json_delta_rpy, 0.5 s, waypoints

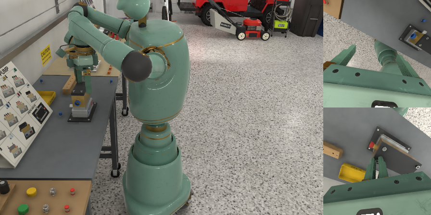R 396 -42 1007, 0 0 -100, -49 87 0, 9. L 350 271 1122, 0 0 -100, 5 -100 0, 110. Base. Camera 331 1276 1567, -24 -84 -49, -97 25 4

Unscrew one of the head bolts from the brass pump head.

{"right": {"position": {"x": -0.1, "y": 0.0, "z": 0.3}, "rotation": {"roll": 0.0, "pitch": 0.0, "yaw": -1.0}, "grip": 0.22}, "left": {"position": {"x": 0.1, "y": 0.0, "z": 0.1}}, "base": {"forward": 0.0, "left": 0.2, "turn_left": 0.0}}
